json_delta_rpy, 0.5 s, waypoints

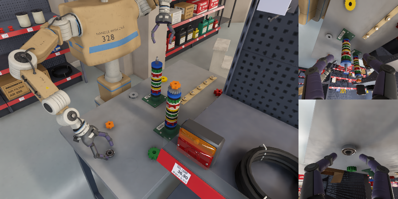R 509 -411 31, 46 35 -82, -59 80 1, 56, tips 0 -36 146, 0 36 147. L 310 156 307, 29 -37 -88, 78 62 0, 74, tips 0 46 146, 0 -45 147. Base. Camera 987 -646 754, -53 55 -65, 71 70 1

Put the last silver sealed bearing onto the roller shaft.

{"right": {"position": {"x": 0.4, "y": 0.2, "z": -16.1}, "rotation": {"roll": 0.0, "pitch": -0.1, "yaw": -0.1}, "grip": 0.45, "thumb": {"thumb_x": 0.0, "thumb_y": 0.3, "thumb_z": 0.0}, "index": {"index_x": 0.0, "index_y": 0.5, "index_z": 0.0}}, "left": {"position": {"x": 0.0, "y": -0.2, "z": 0.0}, "thumb": {"thumb_x": 0.0, "thumb_y": 0.1, "thumb_z": 0.0}, "index": {"index_x": 0.0, "index_y": -0.5, "index_z": -0.2}}}
